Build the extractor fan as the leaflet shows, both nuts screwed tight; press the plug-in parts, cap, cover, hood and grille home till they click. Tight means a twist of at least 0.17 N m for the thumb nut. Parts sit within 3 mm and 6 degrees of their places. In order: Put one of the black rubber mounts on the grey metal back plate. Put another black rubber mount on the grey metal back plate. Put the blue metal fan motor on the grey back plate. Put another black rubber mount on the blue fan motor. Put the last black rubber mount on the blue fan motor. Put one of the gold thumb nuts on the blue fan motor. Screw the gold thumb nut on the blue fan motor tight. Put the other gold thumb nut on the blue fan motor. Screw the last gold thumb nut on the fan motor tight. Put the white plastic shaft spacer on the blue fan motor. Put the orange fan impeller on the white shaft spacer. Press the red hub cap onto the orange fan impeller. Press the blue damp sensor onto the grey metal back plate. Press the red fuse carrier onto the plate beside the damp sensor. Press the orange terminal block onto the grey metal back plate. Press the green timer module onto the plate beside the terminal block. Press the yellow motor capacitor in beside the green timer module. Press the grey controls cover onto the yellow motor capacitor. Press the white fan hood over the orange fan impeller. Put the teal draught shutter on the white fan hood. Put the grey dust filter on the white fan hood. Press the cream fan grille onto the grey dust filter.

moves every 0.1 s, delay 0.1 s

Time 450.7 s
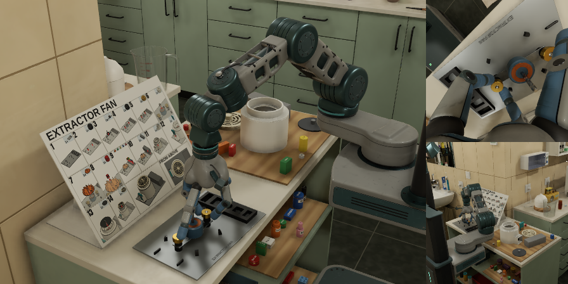C528 R494685510500600500413500548021t500479658i625500636m500519659r378500639e546593553

R501500500500534500500e501503501
R501499500500534500500t500503499
R501499500500535500500t500505499
R501500499500535500500
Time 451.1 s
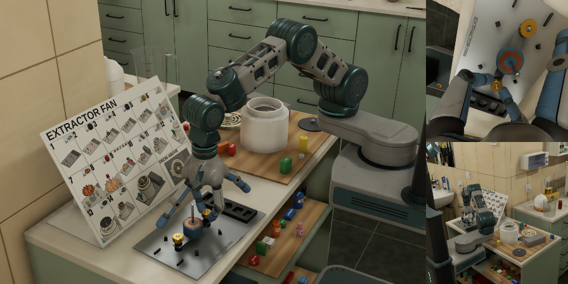C528 R494685511500600500448500585021t500478657i626500636m500518658r378500639e546593553

R501499499500534500500
R500499499500532500500t500502500
R500500500500520500500t500503499
hold
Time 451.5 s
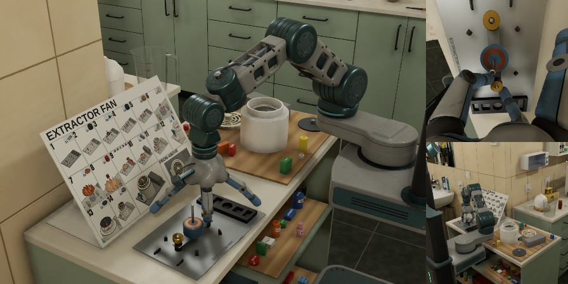C528 R494685511501600500494500600020t500479658i626500636m500518659r378500639e546593553

Rt500505498
Rt500506497
Rt500505498m500493497r498500498
Rt500501499m500498499r499500499
R500499500500497500500t500498500m500501500r499500500
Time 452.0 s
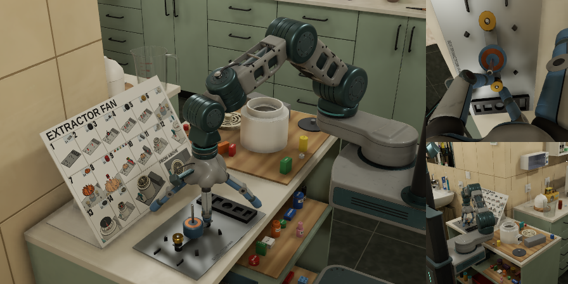C528 R494685510501600500495500600020t500479658i626500636m500518659r378500639e546593553

R500500500500480500500t500496500m500503500r499500500
R500500500500462500500t500495500m500505499r501500500
R500500500500453500500t500494500i499500501m500509499r501500500
R500500500499452500500t500498500m500506499r499500500e501503502
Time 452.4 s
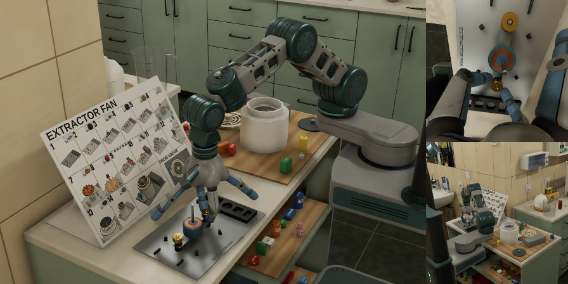C528 R494685510500600500459500591029t500475658i625500636m500522658r377500639e546592553

R500500500499452500500m500503500r500500501
R500500501500452500500r499500500
R500499500500451500500t500501500m500499500
R500500500500452500500
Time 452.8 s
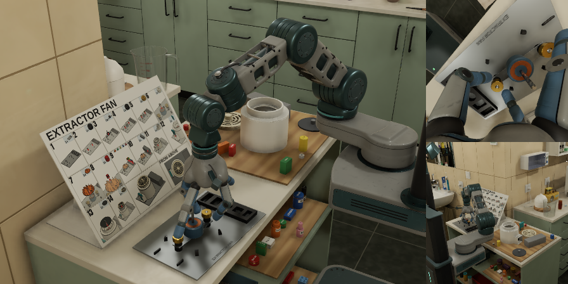C528 R494685510500600500409500541035t500473658i625500637m500527658r376500639e546593554

R500500500500452500500
R500500500500455500500
R500500500500472500500
R500500500500490500500
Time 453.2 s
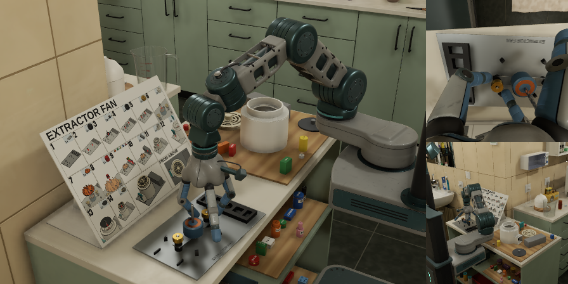C528 R494685510500600500403500475033t500474658i625500637m500526658r376500638e546593553

hold
hold
Rt500506500i501500499m500494501r496500496
Rm500493500
Rm500492499r496500496
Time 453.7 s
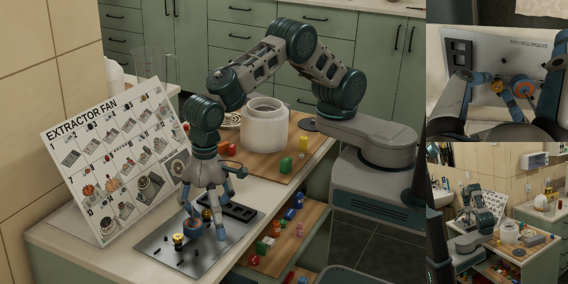C528 R494685510500600500404500471031t500475658i625500637m500525658r375500638e546593553

Rm500490498r497500497
Rt500502499m500490497
hold
Rt500503498
Rt500504498
Rt500505498
Rt500506498
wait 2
R501500501500514500500e502503502
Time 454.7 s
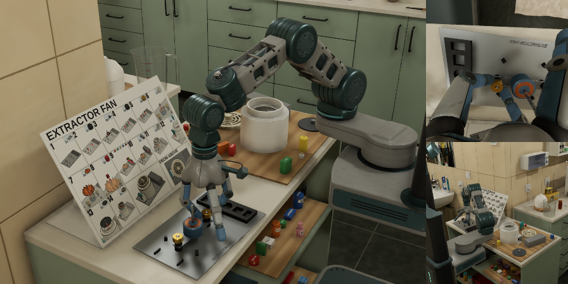C528 R494685510500600500404500472021t500480657i626500636m500520659r371500633e546593553

R500500501500529500500
R500500500500535500500
R500500500500535500500
R500500500500534500500
